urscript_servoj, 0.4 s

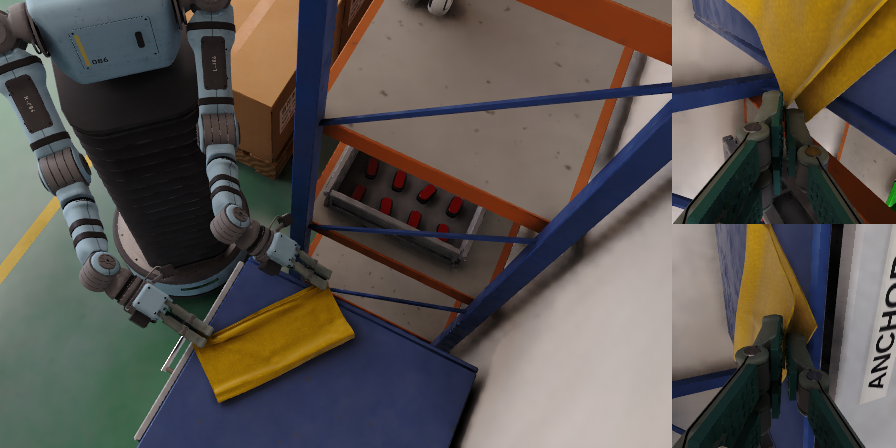R joints 55 -8 43 45 -48 35, 687 6 1129, 67 64 -38, -27 -26 -93, 2. L joints 55 -11 52 -56 -74 -31, 647 275 1131, 53 67 -52, -32 -41 -85, 1. Torso joints 484. Camera 1025 68 2367, -36 21 -91, 33 94 8
servoj([0.9614, -0.1447, 0.7480, 0.7874, -0.8318, 0.6160]) # right
rq_move(251) # right
servoj([0.9515, -0.1996, 0.9049, -0.9852, -1.2967, -0.5442]) # left
rq_move(254) # left
set_torso([0.484])

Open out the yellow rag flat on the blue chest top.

servoj([0.9600, -0.1821, 0.7429, 0.7466, -0.8082, 0.6382]) # right
rq_move(255) # right
servoj([0.9923, -0.1688, 0.8226, -0.9932, -1.3120, -0.4736]) # left
rq_move(255) # left
